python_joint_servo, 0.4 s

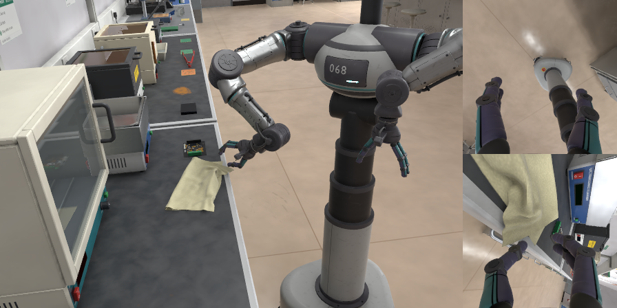R joints 84 28 49 109 -121 -110 172, 284 -255 34, 15 -84 -52, 10 -51 85, 30, tips 0 -21 96, 8 20 97, -8 20 97. L joints 131 41 38 130 102 55 -19, 261 161 127, 0 0 -100, 0 -100 0, 83, tips 0 50 96, 8 -49 97, -8 -49 97. Torso joints 346. Camera 1039 396 569, -68 -57 -47, -62 78 -6
right.servo_j([1.471, 0.483, 0.854, 1.902, -2.115, -1.912, 3.010])
right.gripper.move(0.030)
right.move_thumb(0.000, -0.021, 0.096)
right.move_index(0.008, 0.020, 0.097)
right.move_middle(-0.008, 0.020, 0.097)
left.servo_j([2.291, 0.714, 0.670, 2.270, 1.785, 0.968, -0.326])
left.gripper.move(0.083)
left.move_thumb(0.000, 0.050, 0.096)
left.move_index(0.008, -0.049, 0.097)
left.move_middle(-0.008, -0.049, 0.097)
torso.move(0.346)

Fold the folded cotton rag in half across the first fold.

right.servo_j([1.403, 0.572, 0.965, 2.026, -2.179, -1.945, 3.008])
right.move_index(0.008, 0.021, 0.097)
right.move_middle(-0.008, 0.021, 0.097)
left.servo_j([2.292, 0.714, 0.671, 2.270, 1.786, 0.970, -0.327])
